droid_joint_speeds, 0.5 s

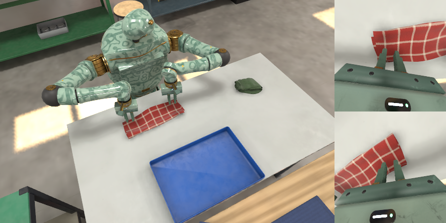R joints 132 47 -107 136 -117 98 -107, 432 -180 73, 17 -5 -98, -27 -96 0, 20. L joints 113 31 -87 131 123 -111 120, 423 79 72, 18 -4 -98, -28 -96 -1, 20. Torso joints 162. Base. Camera 1066 -213 992, -53 21 -82, 42 91 -4

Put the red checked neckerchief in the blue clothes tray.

[0.00, 0.05, -0.06, 0.01, -0.06, -0.17, -0.46, 0.82, 0.10, -0.10, -0.15, -0.07, -0.08, 0.01, 0.54, 0.82, 0.000, 0.000, 0.000, 0.000]
